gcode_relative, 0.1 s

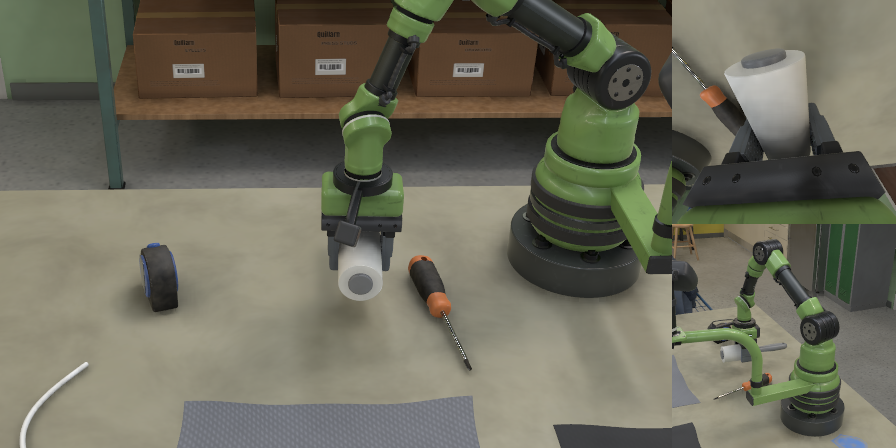R 300 84 70, 0 0 -100, 100 -6 0, 51. Camera 402 1077 756, -6 -84 -54, -100 6 2

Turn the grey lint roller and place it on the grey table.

G91 G1 X15.5 Y-15.7 Z1.7 A0.0 B0.0 C0.3 S41.0
